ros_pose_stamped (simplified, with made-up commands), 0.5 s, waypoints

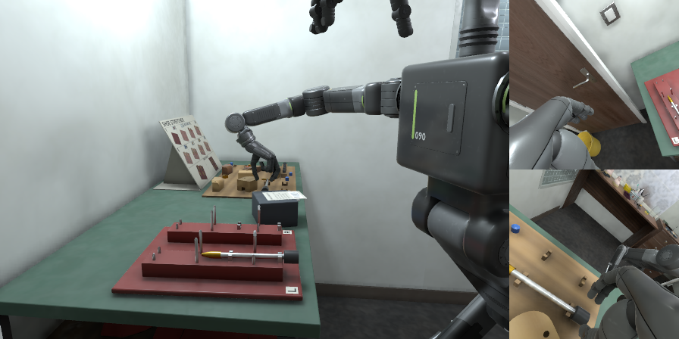R 339 -526 70, 0 0 -100, -97 25 0, 38, tips 15 21 124, 24 73 125, 7 73 125, -10 40 66, -21 39 60. L 357 223 444, 0 0 -100, -100 -10 0, 96, tips 15 12 123, 21 -106 124, 4 -106 125, -13 -107 122, -28 -104 102. Base. Camera 553 631 361, -15 -96 -22, -99 15 0
right_pose: {position: {x: 0.3389, y: -0.5259, z: 0.0697}, orientation: {x: -0.614, y: 0.789, z: 0.000, w: 0.001}}
right_gripper: {position: 0.0376}
right_thumb: {thumb_x: 0.0150, thumb_y: 0.0206, thumb_z: 0.1240}
right_index: {index_x: 0.0238, index_y: 0.0734, index_z: 0.1249}
right_middle: {middle_x: 0.0065, middle_y: 0.0729, middle_z: 0.1251}
right_ring: {ring_x: -0.0098, ring_y: 0.0401, ring_z: 0.0663}
right_little: {little_x: -0.0210, little_y: 0.0391, little_z: 0.0596}
left_pose: {position: {x: 0.3575, y: 0.2230, z: 0.4444}, orientation: {x: 0.741, y: -0.671, z: 0.000, w: 0.001}}
left_gripper: {position: 0.0960}
left_thumb: {thumb_x: 0.0151, thumb_y: 0.0120, thumb_z: 0.1231}
left_index: {index_x: 0.0211, index_y: -0.1057, index_z: 0.1242}
left_middle: {middle_x: 0.0040, middle_y: -0.1062, middle_z: 0.1253}
left_ring: {ring_x: -0.0125, ring_y: -0.1069, ring_z: 0.1215}
left_little: {little_x: -0.0281, little_y: -0.1044, little_z: 0.1022}
base: {forward: 0.0000, left: 0.0000, turn_left: 0.000}

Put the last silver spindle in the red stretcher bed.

right_pose: {position: {x: 0.3356, y: -0.5219, z: 0.0279}, orientation: {x: -0.610, y: 0.792, z: 0.004, w: -0.002}}
right_gripper: {position: 0.0375}
right_thumb: {thumb_x: 0.0152, thumb_y: 0.0199, thumb_z: 0.1240}
right_index: {index_x: 0.0245, index_y: 0.0740, index_z: 0.1247}
right_middle: {middle_x: 0.0065, middle_y: 0.0729, middle_z: 0.1252}
right_ring: {ring_x: -0.0098, ring_y: 0.0402, ring_z: 0.0663}
right_little: {little_x: -0.0208, little_y: 0.0390, little_z: 0.0596}
left_pose: {position: {x: 0.3573, y: 0.2230, z: 0.4444}, orientation: {x: 0.741, y: -0.671, z: 0.001, w: 0.002}}
